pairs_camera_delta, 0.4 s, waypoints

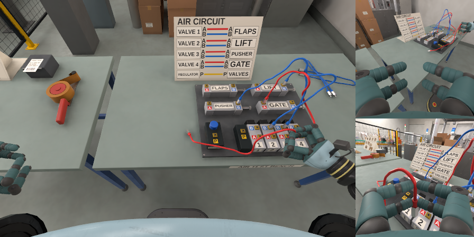R 346 42 528, -58 -60 56, 79 -57 22, 2, tips 19 -8 109, 19 10 109, -19 11 107, -19 -11 107. L -362 89 404, 66 -38 65, 71 59 -38, 26, tips 19 21 109, 19 -21 109, -19 -21 109, -19 21 109. Base. Head 0 57. Camera 1479, 0 -54 -84

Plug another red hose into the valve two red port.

R: position x=+46 y=+7 z=+62 rotation rx=+1.4 ry=+1.9 rz=+19.6 grip=-2 thumb thumb_x=+0 thumb_y=+10 thumb_z=-8 index index_x=+0 index_y=-14 index_z=-12 middle middle_x=+0 middle_y=-11 middle_z=-8 ring ring_x=+0 ring_y=+11 ring_z=-8 | L: position x=+0 y=+0 z=+0 rotation rx=+0.3 ry=+0.6 rz=+0.1 grip=+1 thumb thumb_x=+0 thumb_y=+0 thumb_z=+0 index index_x=+0 index_y=-1 index_z=+0 middle middle_x=+0 middle_y=+0 middle_z=+0 ring ring_x=+0 ring_y=+0 ring_z=+0 | base forward=+0 left=+1 turn_left=+0.0 | head pan=-0.1 tilt=-0.1
